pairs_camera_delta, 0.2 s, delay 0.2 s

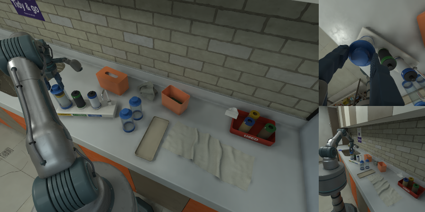R -586 -116 1004, -1 65 76, 98 -15 14, 56. Base. Camera 901, 1 -65 -76

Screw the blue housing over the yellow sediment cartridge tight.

position x=-6 y=+1 z=-1 rotation rx=+0.2 ry=+0.2 rz=+0.3 grip=-10 | base forward=+0 left=+0 turn_left=+0.0
